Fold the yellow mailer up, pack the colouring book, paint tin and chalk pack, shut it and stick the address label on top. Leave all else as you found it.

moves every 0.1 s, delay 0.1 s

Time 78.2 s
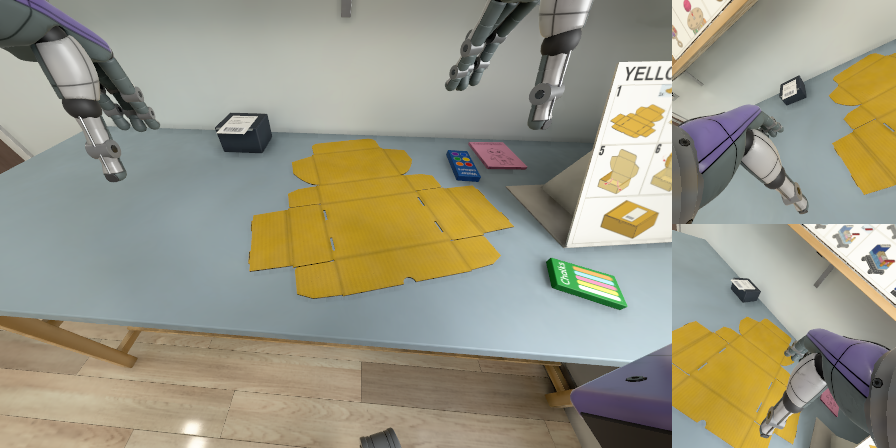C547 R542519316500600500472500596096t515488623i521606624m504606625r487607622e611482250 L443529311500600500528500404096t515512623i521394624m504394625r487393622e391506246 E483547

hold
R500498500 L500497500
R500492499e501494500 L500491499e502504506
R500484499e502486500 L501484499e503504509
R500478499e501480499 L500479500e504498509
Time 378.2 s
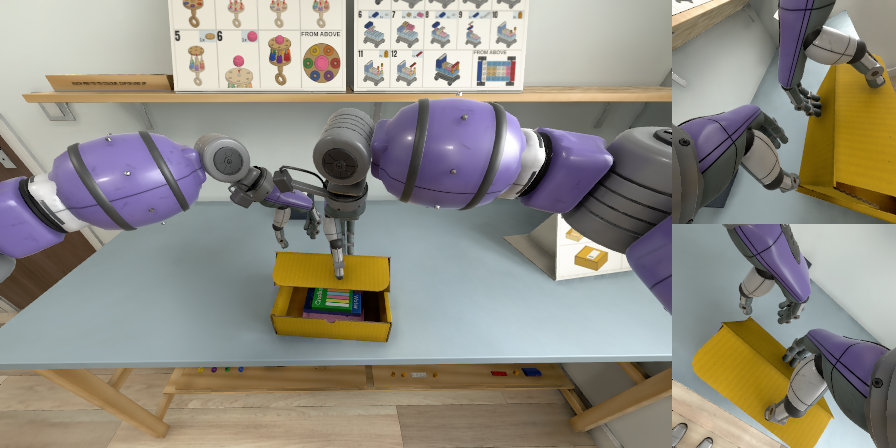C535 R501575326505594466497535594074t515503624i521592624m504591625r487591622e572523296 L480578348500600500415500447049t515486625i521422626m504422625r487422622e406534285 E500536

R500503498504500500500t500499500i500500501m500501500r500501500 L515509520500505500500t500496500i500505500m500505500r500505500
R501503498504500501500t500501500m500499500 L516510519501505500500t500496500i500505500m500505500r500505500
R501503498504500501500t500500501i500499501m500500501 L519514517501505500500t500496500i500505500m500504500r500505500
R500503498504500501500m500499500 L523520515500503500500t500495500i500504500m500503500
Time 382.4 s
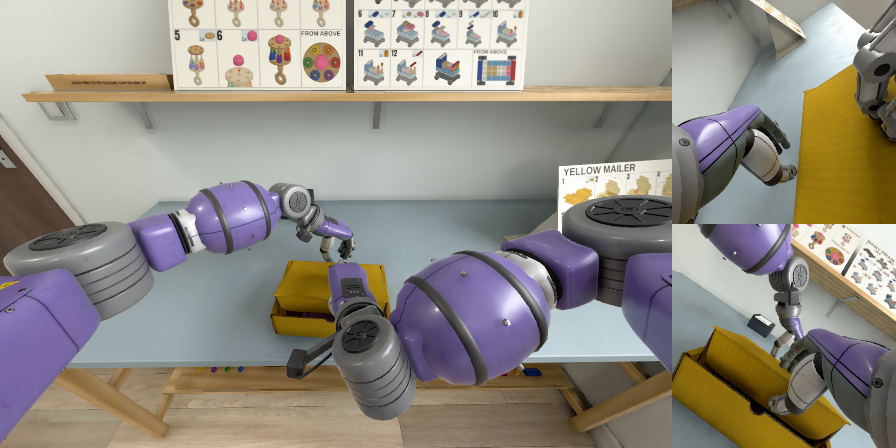C535 R501593321493589545493455589046t515516624i521577625m504577625r487573621e576539294 L501604358500600500410500457026t515474624i521433625m504433625r488432622e430548295 E500536

R498497498485503498500t500501500i500499500m500499500
R498497497484503498500t500501500i500499500m500499500r500501500e498489501
R497497496485502498500i500499500
R497498496486502498500m500499500r500503500
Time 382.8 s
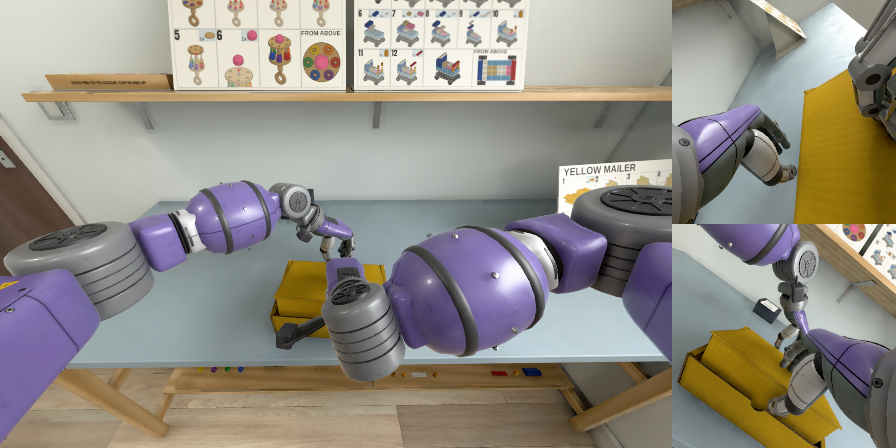C535 R501592319498597525496475597050t515514624i521578625m504580626r487573622e576535295 L501604358500600500410500457026t515474624i521433625m504433625r488432622e430548295 E500536

R498503494489501499500t500499500i500499500r500501500
R499508494494500499500t500498500i500501500m500501500r500499500
R500512494i500501500m500499500
R500512495501500500500i500499500m500499500
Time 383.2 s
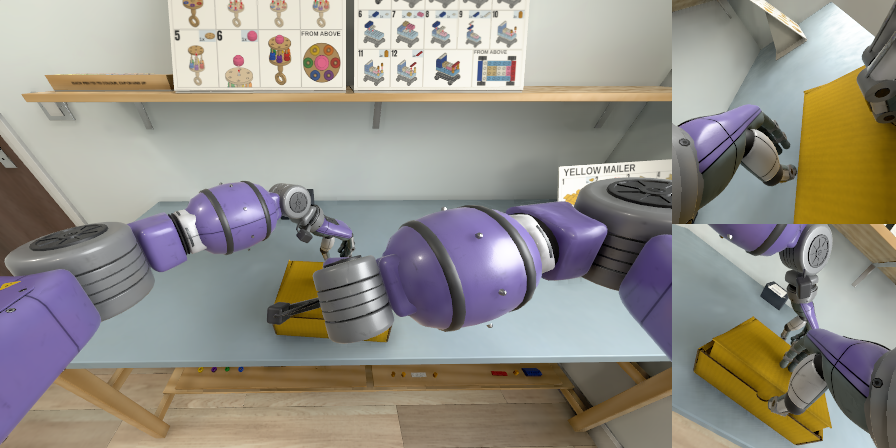C535 R500593317500599510497490599051t515514624i521578625m504582626r487574622e575534295 L501605358500600500410500457026t515474624i521433625m504433625r488432622e430548295 E500536

R500512496504500501500i500499500e496505501
R500512497507500501500e496507501
R500509498506500501500 L500500500
R500505499503500501500m500497500
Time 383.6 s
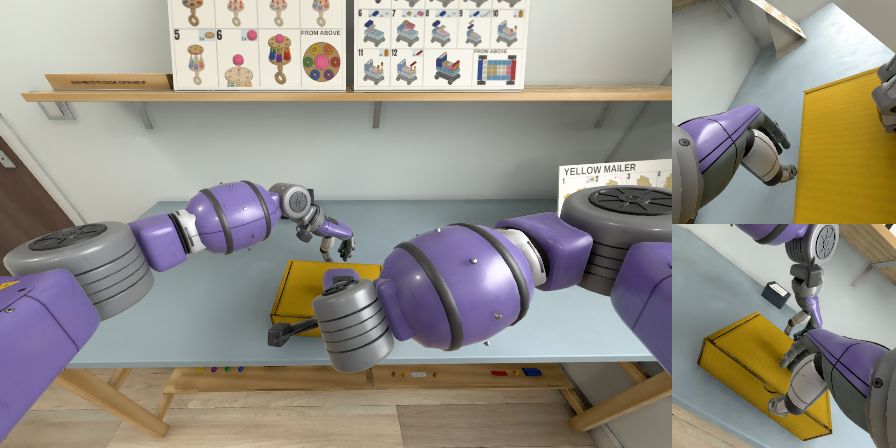C535 R500598315500599516497484599052t515513624i521578625m504582626r487573622e573537295 L501604358500600500410500457026t515474624i521433625m504433625r488432622e430548295 E500536

R500505500502500500500
R500504500502500500500
Rm501497500
hold
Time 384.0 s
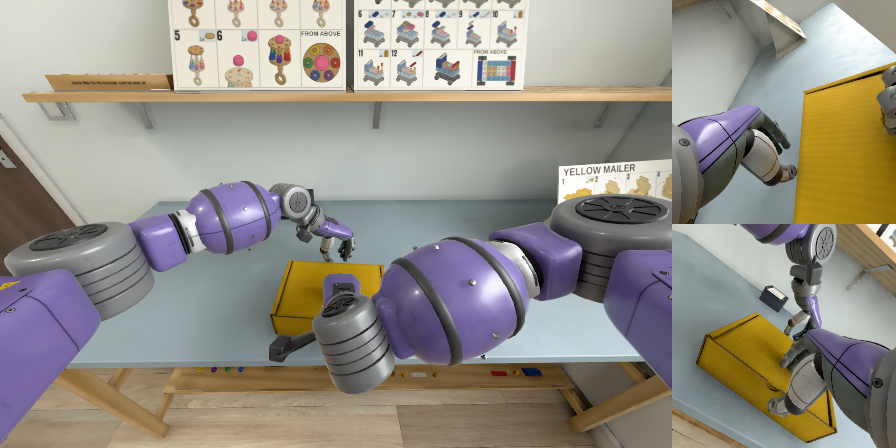C535 R500599315499598521497479598051t515513624i521578625m503582626r487573622e573539296 L501604358500600500410500457026t515474624i521433625m504433625r488432622e430548295 E500536

Rm501497500
hold
R501500499m500496500 L500497501
R505486499499498500500 L500482504500501500500
R512472499500495500500t500502500m500496500r500505500e521479493 L497466505500503500500m500499500
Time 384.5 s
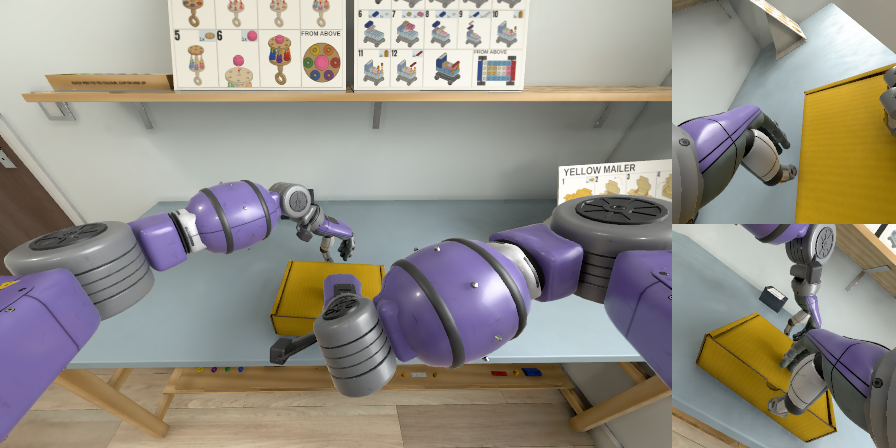C535 R500599315500598520497480598050t515513624i521578625m504579626r487573622e573539295 L501603359500600500410500457026t515474624i521433625m504433625r488432622e430548295 E500536

R524471498500491500500e539475484 L488465498500502499500
R535478498499488500500t500503500i500499500r500503500e554478472 L477472489501500498500t500501500r500499500
R540483500499486500500t500504500i500497500m500499500 L468481482501500497500
R543484503499484500500t500502500i500498500r500499500 L462485478501500497500i500499500m500499500
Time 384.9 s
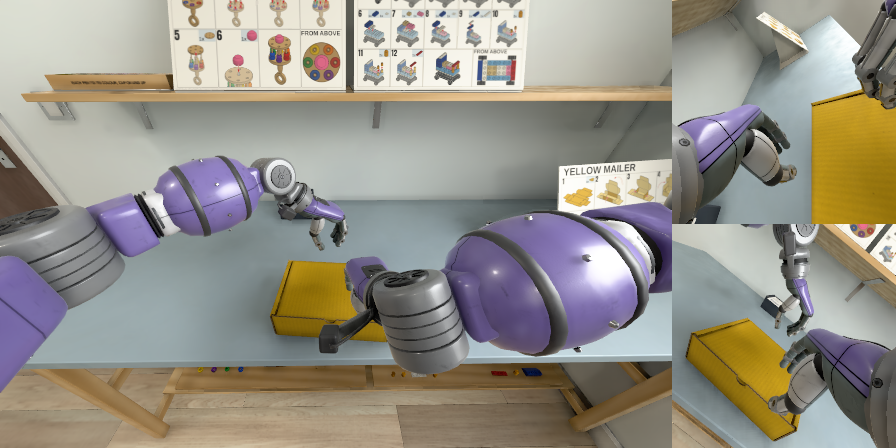C535 R512587314497598520482480596047t515516624i521578626m504577626r487577622e589530288 L494589356502600502409502459027t515474624i521433625m504432625r487432622e424542294 E500536

R545485502498484499500t500504499i500497499m500498499 L458489476501499496500
R544486499498484499500t499500500i500499500m500499500r500498500 L457490475501499496500t500501500i500499500m500499500r500499500e455498469
R544486493499484500500t500501500m500499500r500499500 L455491475501499496500e458496467
R542486489499485500500 L455491475501499496500i500499500m500499500
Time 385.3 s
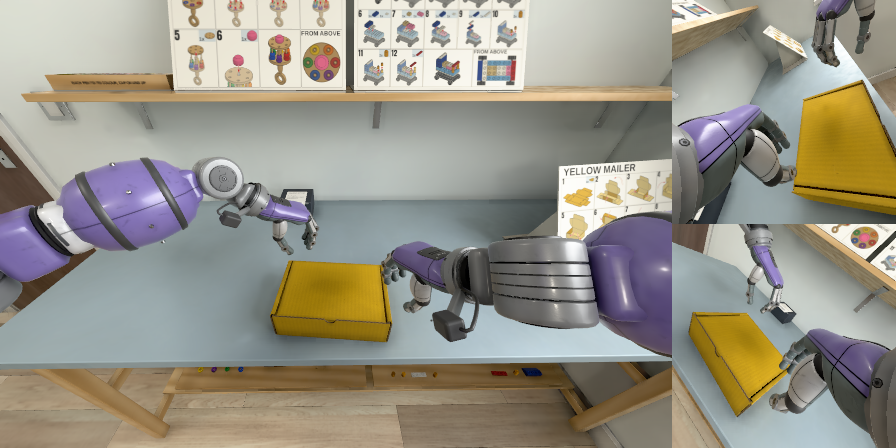C535 R531581314493598516459482590042t515518624i521575625m504575625r487576622e614526264 L476584346507600505410509458029t515475624i521431625m504431625r487431622e404541283 E500536

R526491491500491500500 L455491474501500497500
R508497498500497500500 L456491475501500497500t500501501i500499500m500499500r500499500
R500501501 L454492476500499496500
L459493478500499496500t500501500
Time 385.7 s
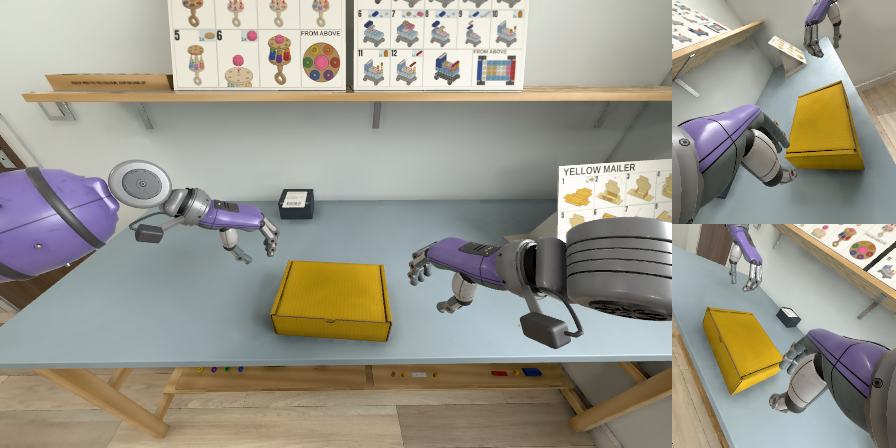C535 R540578311491598515449482584041t515519624i521575625m504575625r487576622e623528246 L457580335513599507411515457031t515476624i521430625m504430625r487430622e388540266 E500536

L475495485
hold
hold
L500500501
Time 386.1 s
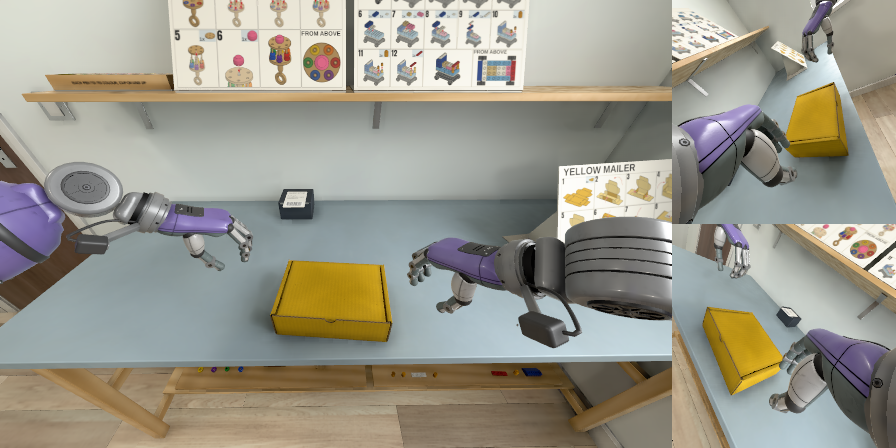C535 R540578311491598515449482585041t515519624i521575625m504575625r487576622e622528246 L449578330515599508412517457031t515476624i521430625m504430625r487429622e381539255 E500536

R501500499500499500500t500502500i500498500m500498500r500498500 L499500497500500499500
R505499495501493502500t500504500i500497500 L500498482502499497500
R510498491503486503500t500501500m500498500 L501497466503497495500
R513497489504483504500t500503500i500497500m500498500r500497500 L501496457504497494500
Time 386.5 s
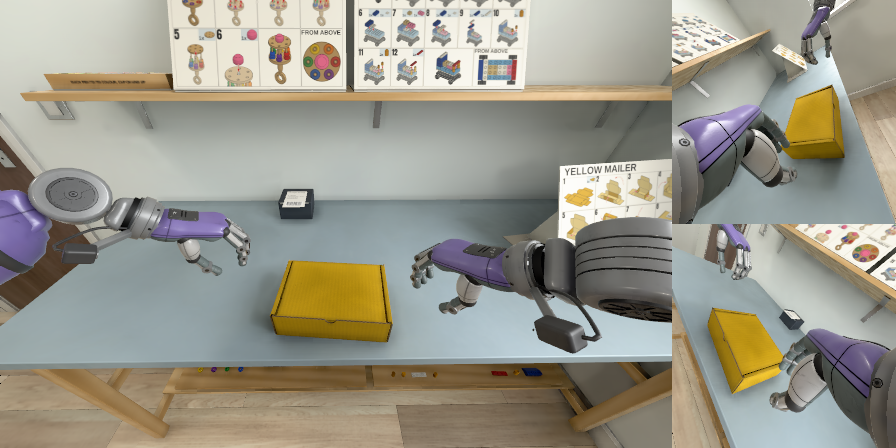C536 R541578309488598515444481580037t515521624i521573625m504573625r487574622e623528243 L449577325518598509413521456032t515476624i521430625m504430625r487429622e380539252 E500536

R513497489504483505500t501510498i500494499m500496499r500496500 L501497456504497493500
R512497491504484504500t500501500i500499500m500499500 L501497458503497493500
R512498491504484504500t500507499i500495499m500497499r500496500 L501497461502498493500
R512498491504483504500t499498501i500499500m500499500r500498500 L500498476501499496500
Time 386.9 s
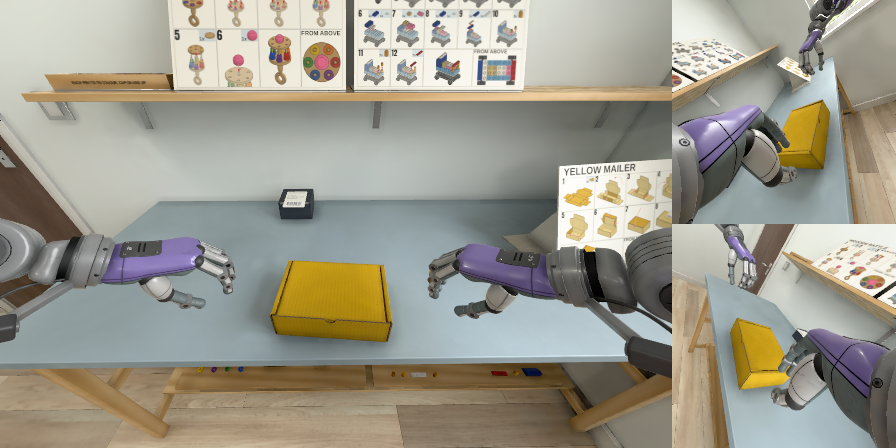C535 R546576305478596517427472563029t516526624i521569625m504571625r487570622e626533230 L449576306527595516417532453032t515476624i521430625m504430625r487429622e374534231 E500536

R512498491504484504500t500503500i500498500r500498500 L500500492
R507498495503490503500t501512497i499493499m500496499
Rt499500500i500501500m500501500
Rt500505499i500497500m500498500 L500500500
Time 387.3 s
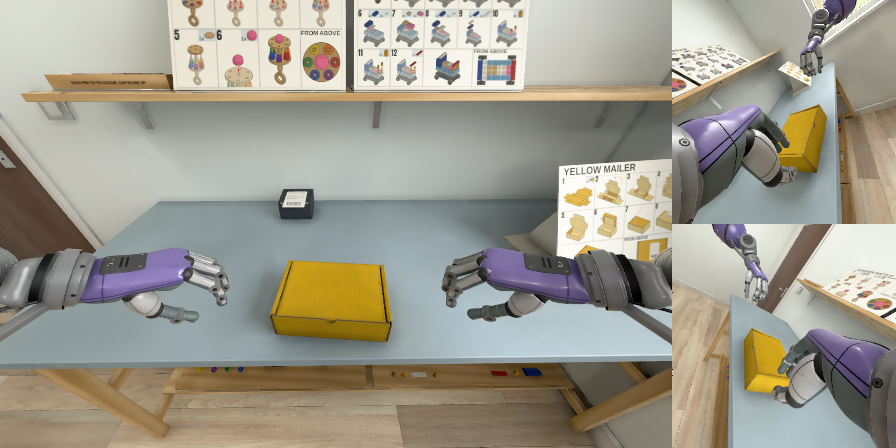C535 R550575302470594518419465547017t516534623i521563624m504568624r487568622e626535224 L450575302529594517419534453032t515476624i521430625m504430625r487429622e374531224 E500536

Rt499492502i500504501m500500501
hold
hold
B505501500
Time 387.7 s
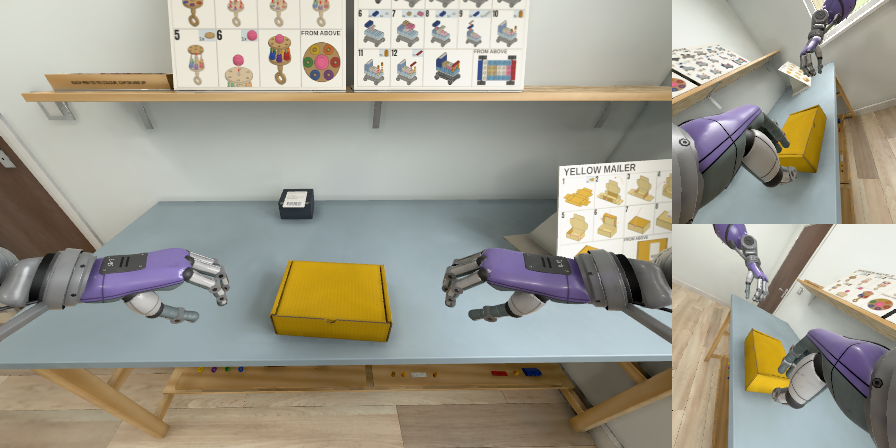C535 R550575302470594517419465547025t515527624i521567625m504568625r487568622e627535224 L450575302529594517418534453032t515476624i521430625m504430625r487429622e374531224 E500536

B517504501
B531509503
B542512504
B545513504
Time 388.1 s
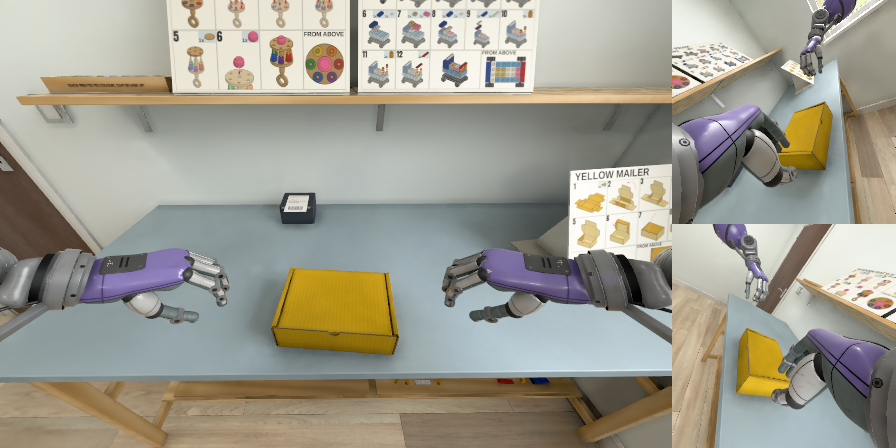C535 R550575302470594518419465547026t515526624i521567625m504568625r487568622e627535222 L450575302529594517418534453032t515476624i521430625m504430625r487429622e374531223 E500536

B538511503
B524507502
R501499497500500500500
hold
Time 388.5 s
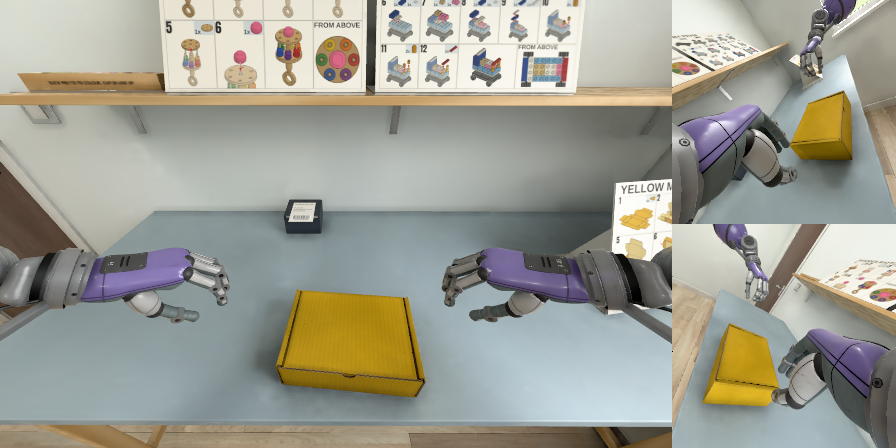C536 R550575302470594517419466547026t515526624i521567625m504568625r487568622e627534222 L450576302529594516418534453032t515476624i521430625m504430625r487429622e374531223 E500536

hold
hold
hold
hold
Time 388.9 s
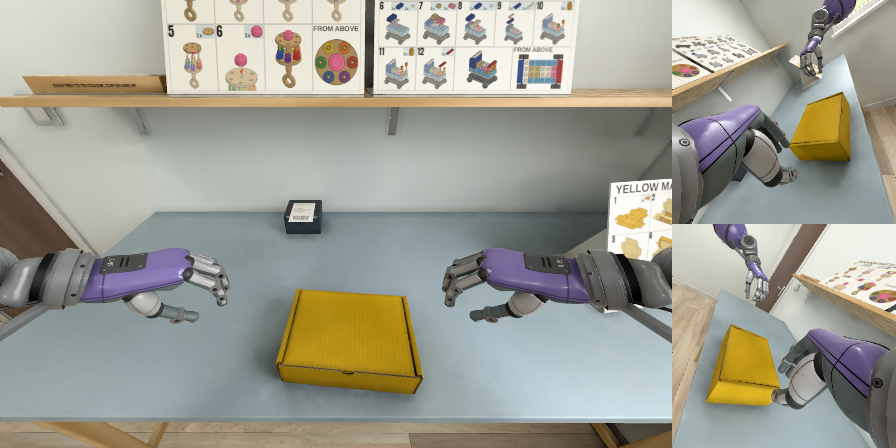C535 R550575302470594517419466547026t515526624i521567625m504568625r487568622e627535224 L450575302529594517418534453032t515476624i521430625m504430625r487429622e374531224 E500536

hold
hold
hold
L505501519503493498500
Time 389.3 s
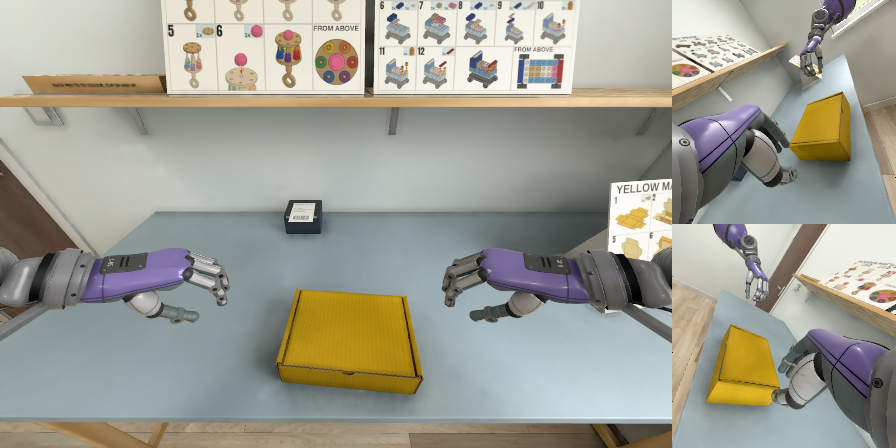C535 R550575302470594517419466547026t515526624i521567625m504568625r487568622e627535224 L450575302529594517418534453032t515476624i521430625m504430625r487429622e374531224 E500536

L510502537506487496500
L512502544507485496500
L513501544507484496500
L514501544508484495500
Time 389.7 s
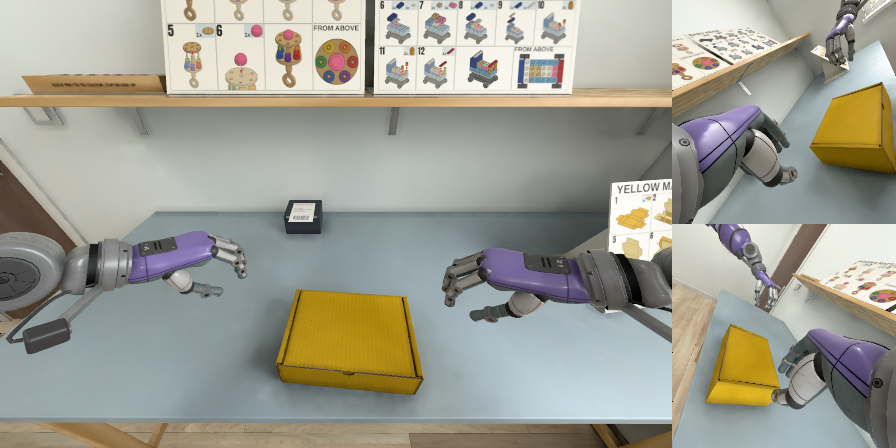C535 R550575302470594517419466547026t515526624i521567625m504568625r487568622e627535224 L454576318529591529430541442032t515476624i521430625m504430625r487429622e374535233 E500536

L513501543508485495500
L512500543508485496500
L513500544508484496500
L514501546508483495500
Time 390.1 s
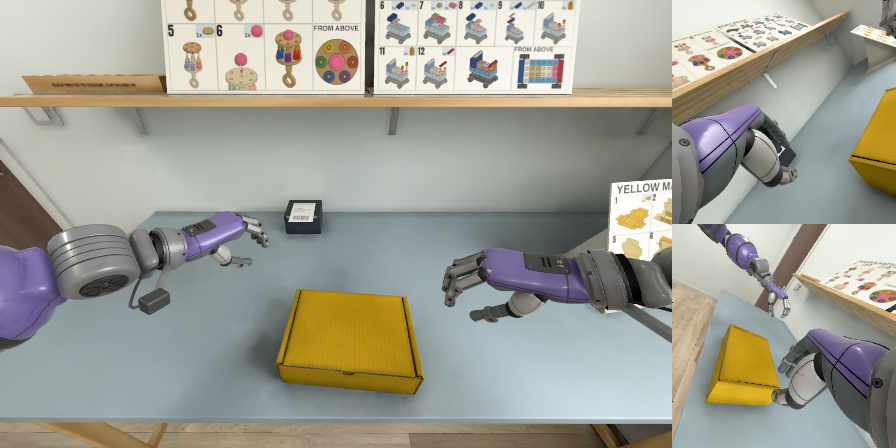C535 R550575302470594517419466547026t515526624i521567625m504568625r487568622e627535224 L460576337527585545447552433032t515476624i521430625m504430625r487429622e379544246 E500536

L513501545508484495500
L513501544508484496500e530537530
L513502545508483496500e536537530
L514502546508483495500e541536528
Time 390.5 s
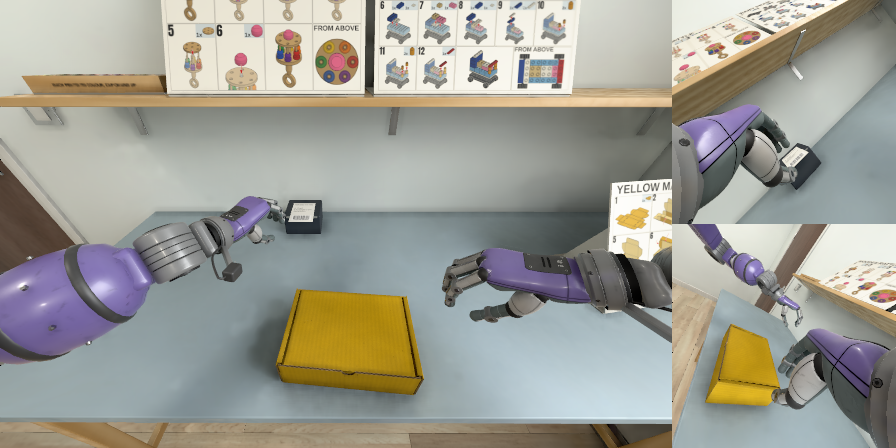C535 R550575302470594517419466547026t515526624i521567625m504568625r487568622e627535224 L465577357520578559468563429032t515476624i521430625m504430625r487429622e389560260 E500536

L513502545508484496500e545533526
L513502544508484496500e549530525
L514502543508484496500e551525523
L509501528506489497500
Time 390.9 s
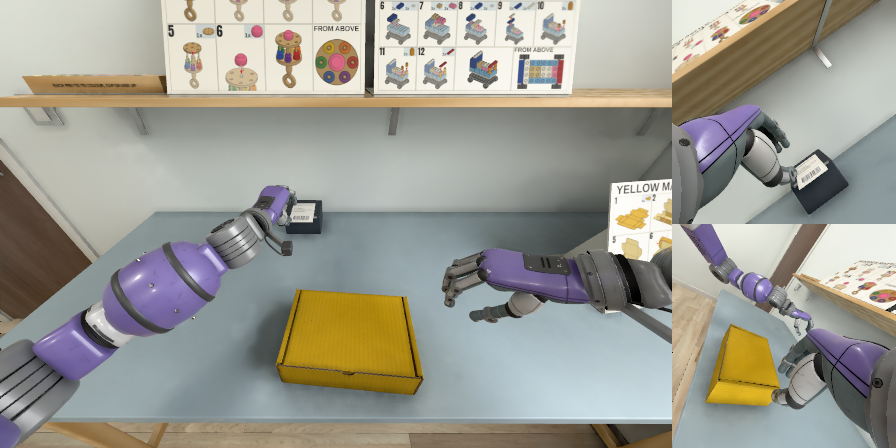C535 R550575302470594517419466547026t515526624i521567625m504568625r487568622e627535224 L471577378510570571489572431032t515476624i521430625m504430625r487429622e408574272 E500536

L503500510
hold
hold
hold
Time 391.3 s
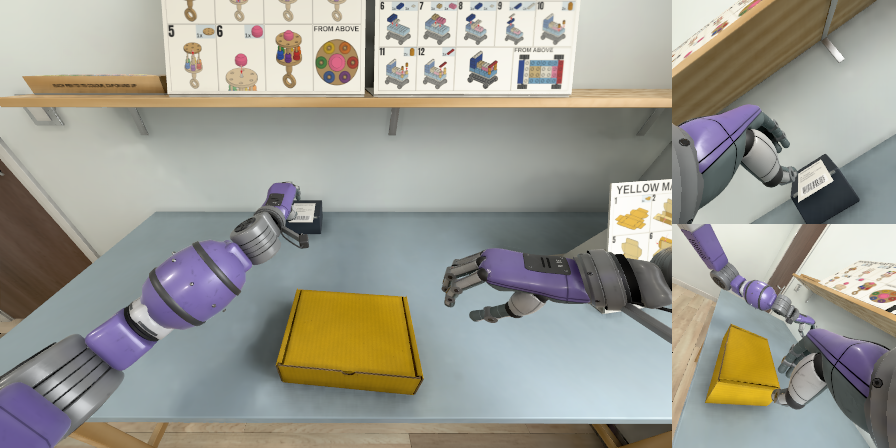C535 R550575302470594517419466547026t515526624i521567625m504568625r487568622e627535224 L472578382506567574495574433032t515476624i521430625m504430625r487429622e417578276 E500536

hold
L500499499
hold
hold
hold
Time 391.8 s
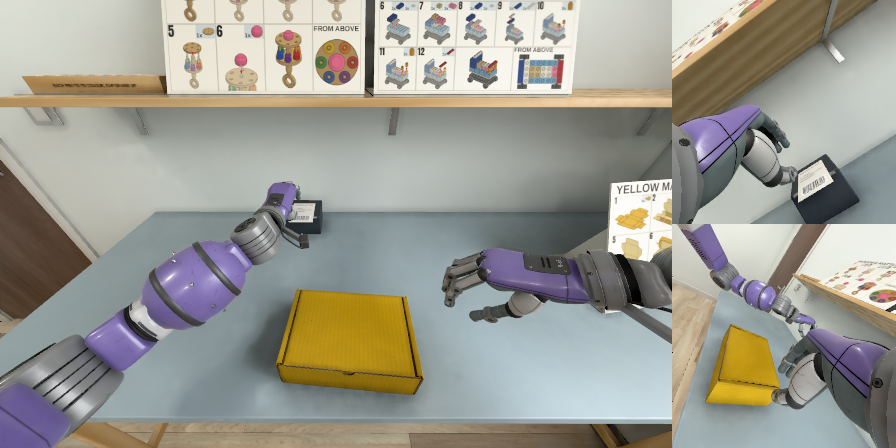C535 R550575302470594517419466547026t515526624i521567625m504568625r487568622e627535224 L472577382506567574495575434032t515476624i521430625m504430625r487429622e417578275 E500536

L500519504505500500500
L500537507510500499500
L500542509510500499500
L500535511509500500500t500499500i500501500m500501500r500501500e528525489
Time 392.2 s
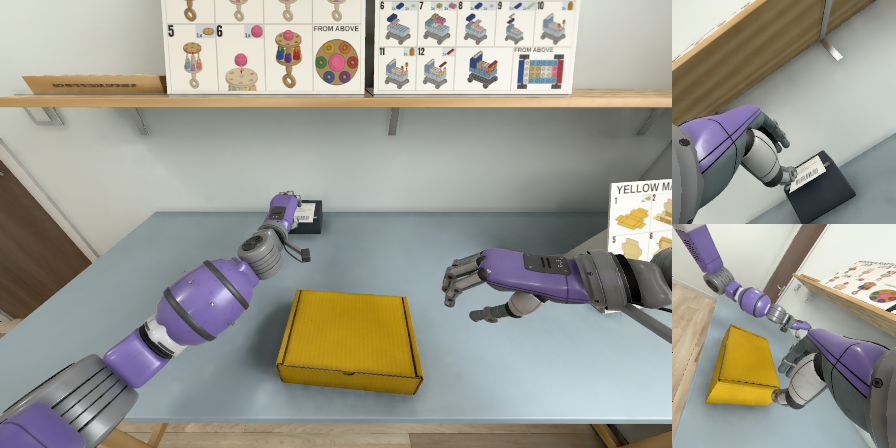C535 R550575302470594517419466547026t515526624i521567625m504568625r487568622e627535224 L472587385507560580495580440032t515476624i521430625m504430625r487429622e421584272 E500536

L500527512508500500500t500496500i500502500e527517495
L500521513506500499500t500498500m500502500r500503500
L500514514504500499500t500498500i500502500
L500508514t501493498i500505499m500503499r500504500
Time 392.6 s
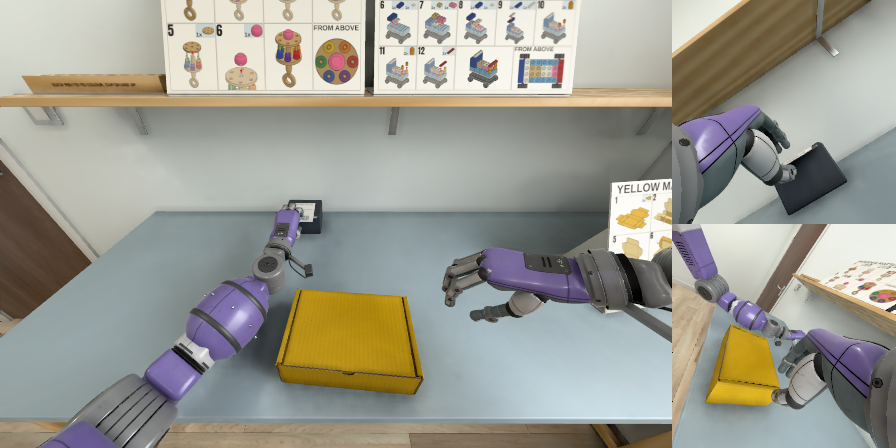C535 R550575302470594517419466547026t515526624i521567625m504568625r487568622e627535224 L472597390508551586496586449027t515474624i521432625m504431625r487431622e433592269 E500536

L500503513t500497500i500503500m500503500
L500500511t500497500i500502500m500501500
L500499506t499503501m500501500
L500500502t500499500i500501500m500501500
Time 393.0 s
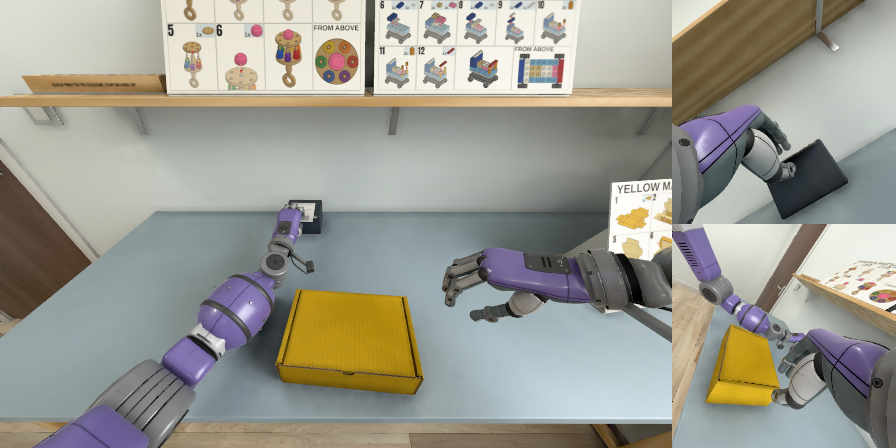C535 R550575302470594517419466547026t515526624i521567625m504568625r487568622e627535224 L472598396508550586496586450020t515470624i521436625m504434625r488435622e438590273 E500536

Lt500493498i500505499m500503499
Lt500499500i500501500m499500500r500503500
Lt500496499i500502499m500501500
Lt500504501i500498500m500499500
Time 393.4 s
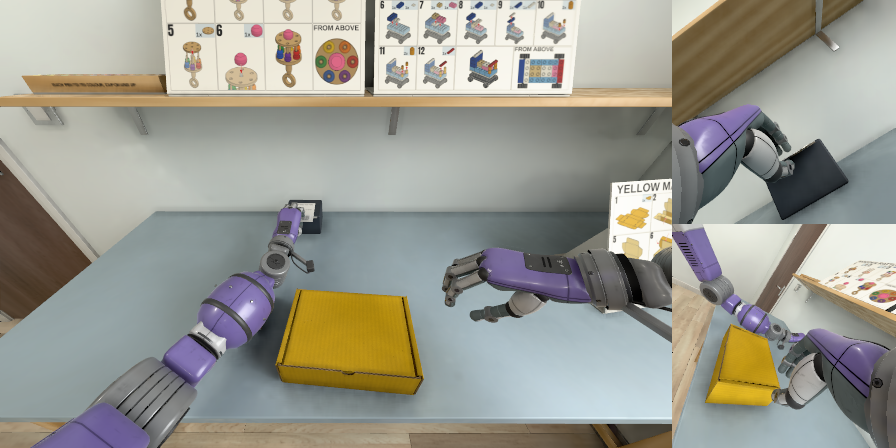C535 R550575302470594517419466547026t515526624i521567625m504568625r487568622e627535224 L472599396508550586496586450016t515467623i521438625m504436625r487436622e438589274 E500536

Lt500497500i500502500m500501500
Lt501491498i500505499m500503499
Lt501486496i499508498m500504499
Lt499502501i500500501m500503501r500502500
Lt499506502i500496501m500498501r500504500
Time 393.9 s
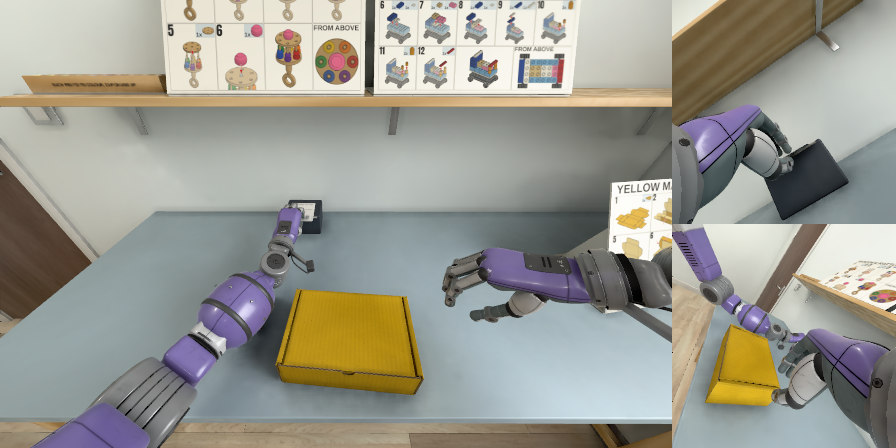C535 R550575302470594517419466547026t515526624i521567625m504568625r487568622e627535224 L472598396508550586496586450004t516459622i521443624m504438624r488438622e438589274 E500536

Lt500500501i501500500m500499500
Lt501490497i500505498m500502499
Lt501488496i499506498m500503499
Lt501490496i499506498m500504499r500499500
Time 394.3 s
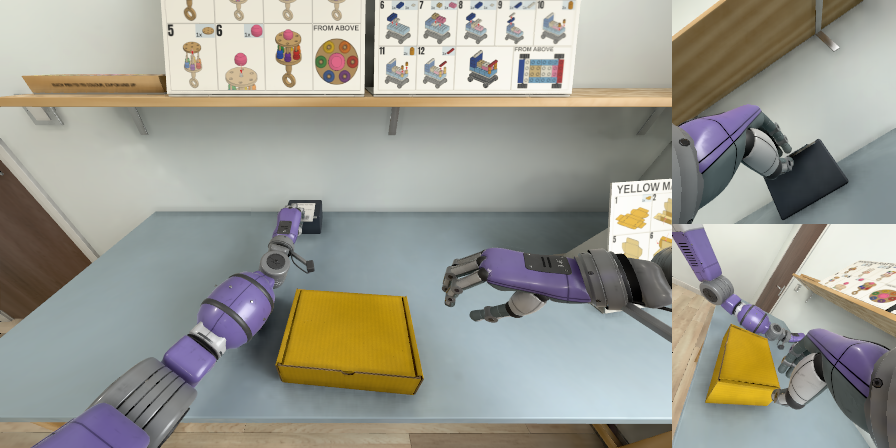C535 R550575302470594517419466547026t515526624i521567625m504568625r487568622e627535224 L472598396508550586496586450004t516460622i521443624m504438624r488441622e438589274 E500536

Lt500494497r500502500
Lt500495498i500507498
Lt500494498r500503500
hold
